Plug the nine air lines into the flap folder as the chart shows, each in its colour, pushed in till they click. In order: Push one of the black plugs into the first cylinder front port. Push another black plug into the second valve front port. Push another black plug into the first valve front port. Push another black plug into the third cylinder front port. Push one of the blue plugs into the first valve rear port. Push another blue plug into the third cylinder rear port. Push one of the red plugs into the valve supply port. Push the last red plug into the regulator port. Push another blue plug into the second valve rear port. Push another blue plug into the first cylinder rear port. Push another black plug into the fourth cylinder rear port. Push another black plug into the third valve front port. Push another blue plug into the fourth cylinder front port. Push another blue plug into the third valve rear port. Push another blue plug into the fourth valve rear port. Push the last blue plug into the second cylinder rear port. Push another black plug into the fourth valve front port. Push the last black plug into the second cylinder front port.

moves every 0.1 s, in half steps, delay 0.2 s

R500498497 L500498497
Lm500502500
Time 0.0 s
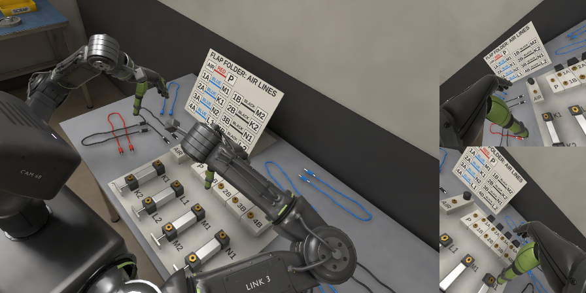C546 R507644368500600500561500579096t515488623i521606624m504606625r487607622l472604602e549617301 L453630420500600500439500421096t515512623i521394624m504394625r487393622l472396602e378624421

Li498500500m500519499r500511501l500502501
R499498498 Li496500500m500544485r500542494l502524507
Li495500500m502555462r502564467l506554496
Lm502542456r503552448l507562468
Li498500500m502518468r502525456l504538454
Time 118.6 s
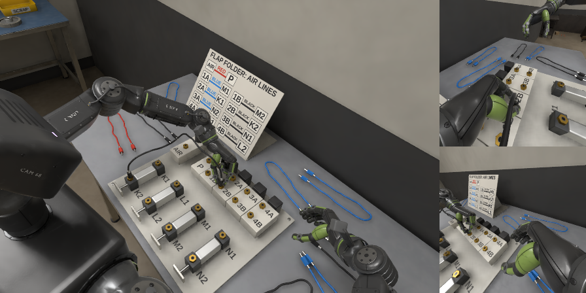C546 R562667343440573532547499588060t515510625i521584625m504585625r488585622l472587610e544628239 L510689394492579439401500513002t517466624i518444625m506455563r490458556l478459552e423621413

L497476500t499502501i498494501m500502508r500501505l500501503
L497486500m500500505l501502504
Lm500499503r500500502
Lm500500502r500500502l501501503
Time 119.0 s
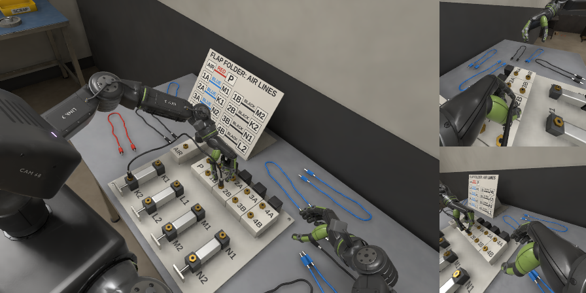C546 R562667343440573532547499588060t515510625i521584625m504585625r488585622l472587610e544628239 L510683394492579439401500513011t516472624i516435625m506457571r490460561l478460555e423617413

Lt500494500i500505500m500500502r500500504l500500503
Ll500500502
Lt499494500i500506500
Lt499495500i500506500
Lt499495500i500506500
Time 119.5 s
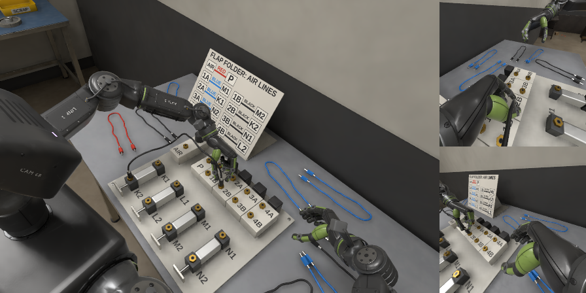C546 R562667343440573532547499588060t515510625i521584625m504585625r488585622l472587610e544628239 L510683394492579439401500513006t516468625i516438626m506457574r490460565l479461560e422617413

Lt500500499i501506500
Lt500501499i501506499
L499498498t500492498i501507498
Lt502480494i503515494m500500498r500500498l500500498
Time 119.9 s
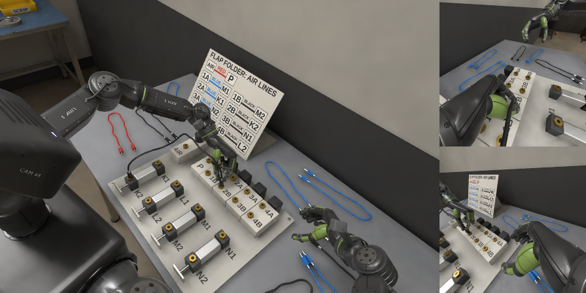C546 R562667343440573532547499588060t515510625i521584625m504585625r488585622l472587610e544628239 L510683394492579439401500513000t515465625i516443626m506457574r490460566l479461560e422617413

Lt503470489i504522489m500500497r500500497l501500497
Lt503470487i505526486m500500497
Lm500500497r500500497l501499497
Lm500500497r500500497
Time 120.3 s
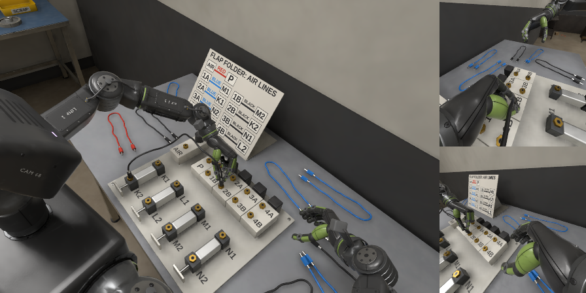C546 R562667343440573532547499588060t515510625i521584625m504585625r488585622l472587610e544628239 L510683394492579439401500513000t515463625i517445626m506456572r490460564l479461558e422617413

Lt503476490i504523489m500500497l500500498
Lt502484494i503516494m500500497r500500497l500500498
Lt502487496i502512496m500500497l500500498
Li501513495m500500497r500499497l500499498
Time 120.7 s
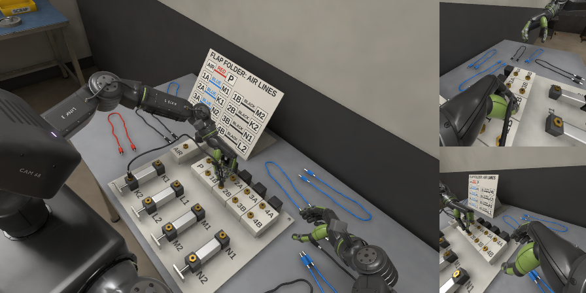C546 R562667343440573532547499588060t515510625i521584625m504585625r488585622l472587610e544628239 L510683394492579439401500513000t515462624i516445626m506456569r490460561l479460555e422617413

Lm500500497l500499498
L497502500r500499498
L497508500
L497512500t502484494i503515494m500499498r500499499l500499499
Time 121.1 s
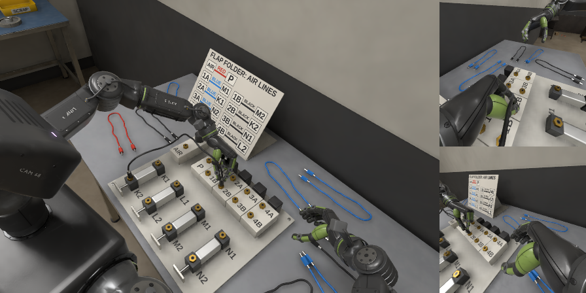C546 R562667343440573532547499588060t515510625i521584625m504585625r488585622l472587610e544628239 L510683394492579439401500513000t514463625i516445626m507456565r490459558l479460553e423617413

L497518500t502481493i503517493
L496520501t502479492i504519492r499498499
L496522501t501476491i503522490
L496520501t501474489i505524489
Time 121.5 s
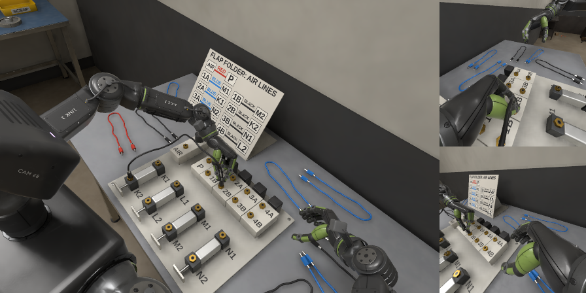C546 R561667343440573532547499588060t515510625i521584625m504585625r488585622l472587610e544628239 L510684394493579439401501513000t517463625i516446625m507455563r490458556l478458551e423618413

Lt501471487i505526487
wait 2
L494516500
hold
L496512501
L496506501
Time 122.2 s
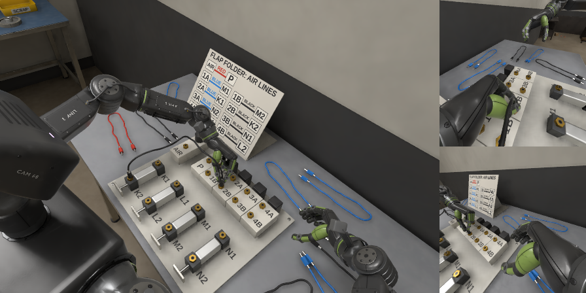C546 R561667343440573532547499588060t515510625i521584625m504585625r488585622l472587610e545628240 L510685394493579439401501513000t518462624i517447625m507455562r490457556l478458551e423619413

L496502501
L495498504
L495494504
L497492503t501473488i504525487
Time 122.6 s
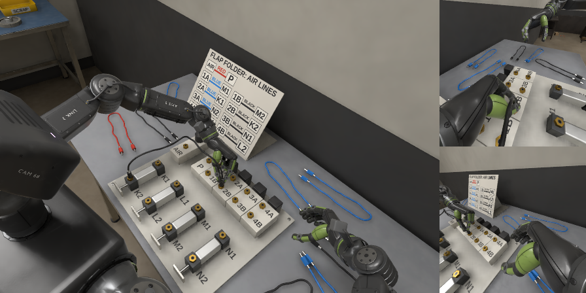C546 R562667343440573532547499588060t515510625i521584625m504585625r488585622l472587610e545628240 L510685394492579439401500513000t518461624i517447625m507455562r490457556l478458551e423618413

Lt500482492i503516492m500500502r500501502l500501501
Lt498499498i499499498m500501504r500501504l501502505
Lt497512500i495487500m500501510r501503507
Lt498515501i491479502m500499508r500502508l501502506
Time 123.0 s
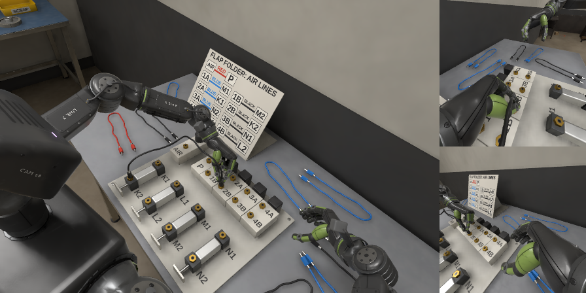C546 R562667343440573532547499588060t515510625i521584625m504585625r488585622l472587610e544628239 L510685394492579439401500513000t518459624i523452624m507455563r490458557l478459552e423618413

Lt498515501i494482501m500500506r500501505l500501504
Lt499507500i498493500r500500502l500500503
Lt500501500i500500501r500500501
Lm500500501r500500501
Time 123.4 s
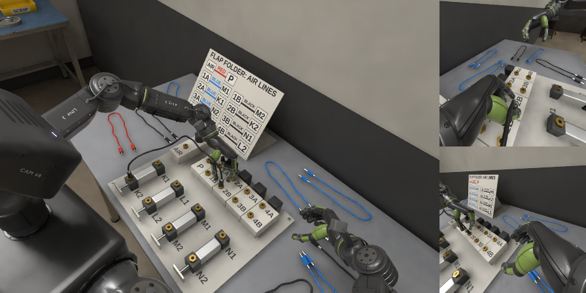C546 R562667343440573532547499588060t515510625i521584625m504585625r488585622l472587610e544628239 L510684395492579439401500513016t515475624i514431625m507456573r490460565l479461558e423617413

hold
hold
hold
L499488514t500499500
L499478527i500503499
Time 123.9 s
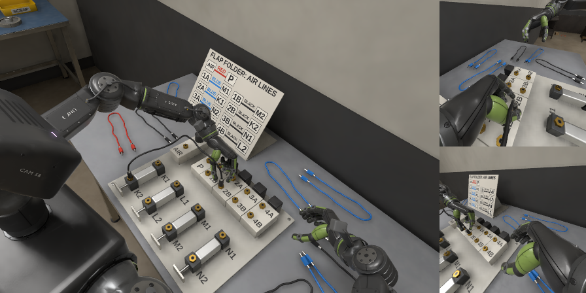C546 R562667343440573532547499588060t515510625i521584625m504585625r488585622l472587610e544628239 L510684394492579439401500513015t515474624i515432626m507456574r490460566l479461559e423617413

L500472534500498500500t500499500i500501499
L497468537500494500500t500499500
L490458543497484500500
L479452550496474498500
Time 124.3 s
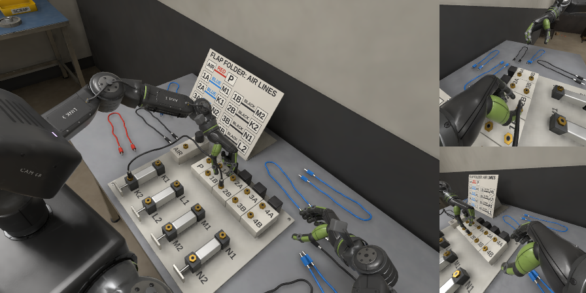C546 R562667343440573532547499588060t515510625i521584625m504585625r488585622l472587610e544628239 L510680399492579439401500512013t515474624i515434625m507456574r490460566l479461559e423617413

L475448553496468498500
L475452551496470501500
L484470530497482500500
L494488508
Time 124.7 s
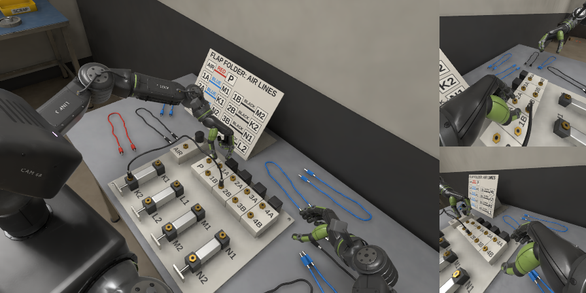C546 R562667343440573532547499588060t515510625i521584625m504585625r488585622l472587610e544628239 L508671410504578437400501495013t515473624i515434625m507456574r490460566l479461559e415611416

L499496498500500500500
hold
L494498505500498500500i500499500
L471498530500490500500t501495499i501504499r500500499
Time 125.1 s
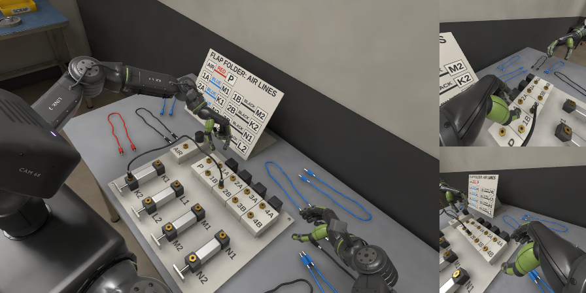C546 R562667343440573532547499588060t515510625i521584625m504585625r488585622l472587610e544628239 L506667414509577437401500487013t515473624i515434625m507456574r490460566l479461559e411608417

L445496558499480498500t501500500i500499500r500500501
L432496572499476498500t500496499i500503499r500500499
L431496573499476498500t499501501i499499501r500500501
L434494570499478498500t500497500i500502500r500500499
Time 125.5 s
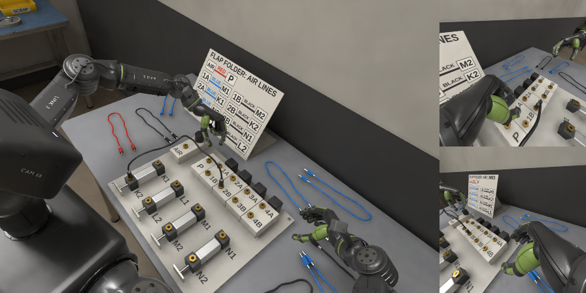C546 R562667343440573532547499588060t515510625i521584625m504585625r488585622l472587610e544628239 L501667420514577437402500479010t516471624i516435624m507456574r490460566l479461559e405607418

L437496568498476501500t500492498i501507498m500500497r500499498l500500498
L436506563498476501500t500501500i500500501m499500501r500499500l500501500
L432514559499476498500i500498501r500500501l500500501
L427526553499474498500m500500502
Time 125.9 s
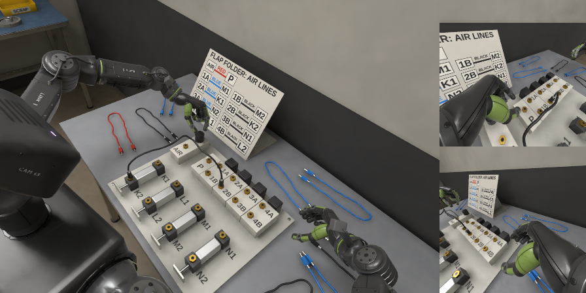C546 R562667343440573532547499588060t515510625i521584625m504585625r488585622l472587610e544628239 L487666436525576440408500462007t515468624i516437624m507456573r490460565l479461559e392607420

L424532550500474500500
L423534545500474500500
L424534544499476498500t500501500
L433538539499480498500
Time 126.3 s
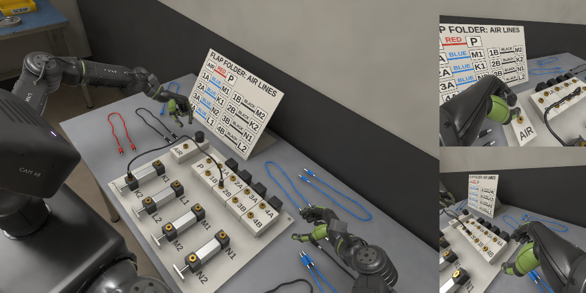C546 R562667343440573532547499588060t515510625i521584625m504585625r488585622l472587610e544628239 L473672449537575445417501444010t515471624i516435625m506456574r490460566l479461560e378609420

L444542533500484500500
L459548522500490500500
L472552514
L480556507
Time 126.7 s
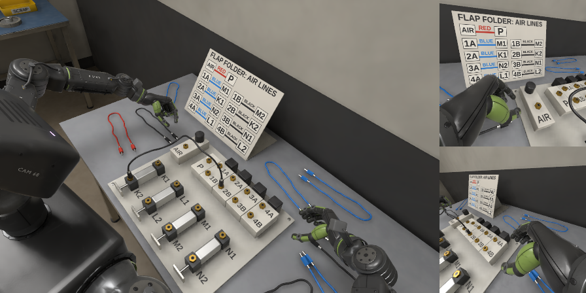C546 R561667343440573532547499588060t515510625i521584625m504585625r488585622l472587610e544628239 L459680458546575451427501432011t515472624i516435625m507456574r490460566l479461560e368614419

L480552507
L488530505
L496508501
hold
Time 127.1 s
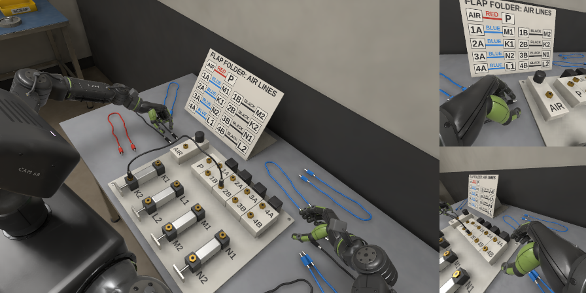C546 R562667343440573532547499588060t515510625i521584625m504585625r488585622l472587610e544628239 L453692460546574452428500431011t515472624i516435625m507456574r490460566l479461560e368622419

hold
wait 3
L500498497
hold
hold
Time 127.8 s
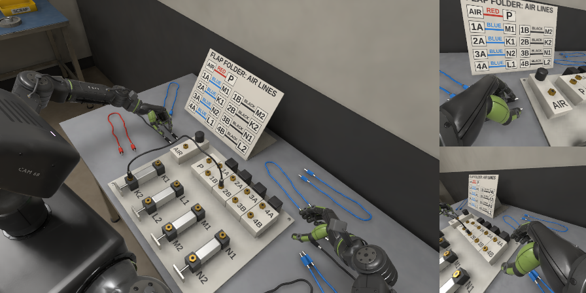C546 R562667343440573532547499588060t515510625i521584625m504585625r488585622l472587610e544628239 L453694461546574452428501431011t515472624i516435625m507456574r490460566l479461560e368623419

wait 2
L497496497 B501501500
B501502499
L496498495 B502502498
L495500491 B502503498
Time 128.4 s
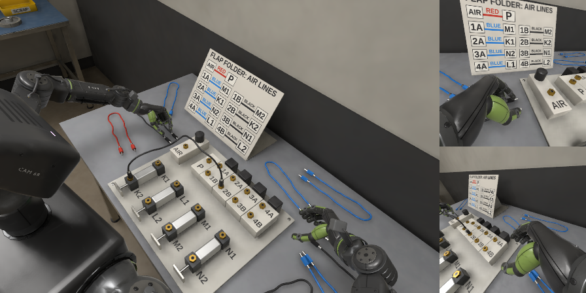C546 R561667343440573532547499588060t515510625i521584625m504585625r488585622l472587610e544628240 L453693460546574452428501431011t515472624i516435625m507456574r490460566l479461560e368623420

L496498490500498500500 B503504498
L495498488 B504505497
L494498487500498500500 B504506496
L494500487 B504507496
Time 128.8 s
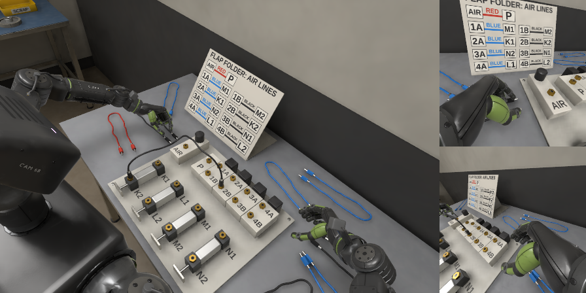C546 R561667344440573533547499588060t515510625i521584625m504585625r488585622l472587610e544628240 L453693460546574452428501431011t515472624i516435625m507456574r490460566l479461560e367622421

L493498483500498500500 B505508496
L493498483 B506508495
L494498481500498500500 B506508495
L493498480 B507509494
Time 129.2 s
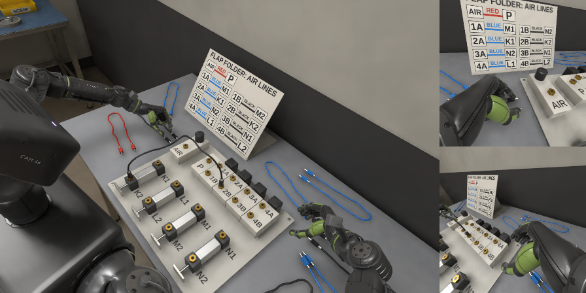C546 R560667346441573533548499588060t515510625i521584625m504585625r488585622l472587610e542628242 L453693460546575452428501431011t515472624i516435625m507456574r490460566l479461560e364621424

L491496478500498500500 B507510494
L493498477 B508511494
L491500476500498500500 B508511493
L491498476499496499500 B508512493
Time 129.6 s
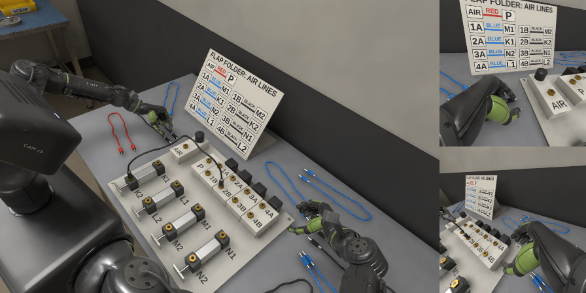C546 R560667349441573535550499587060t515510625i521584625m504585625r488585622l472587610e539628245 L453693460546575452428500431011t515472624i516435625m507456574r490460566l479461560e361620429

L491496473 B508512493
L489498471500498500500 B509512493
L492498472500496500500 B509513492
L492498472500496500500 B509513492
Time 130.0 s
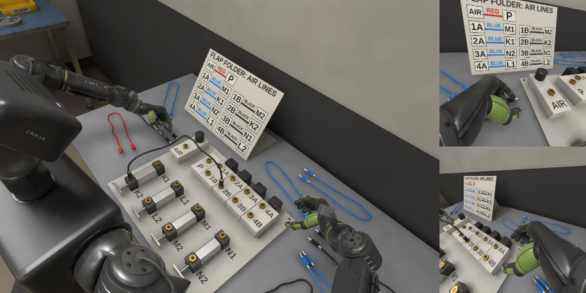C546 R559667352442573536552499586060t515510625i521584625m504585625r488585622l472587610e536628249 L453693460546574452428500431011t515472624i516435625m507456574r490460566l479461560e358619435

L489500472500498500500 B510513492
L490498470500498500500 B510514492
L490498470500496500500 B510514491
L490498470 B510514491
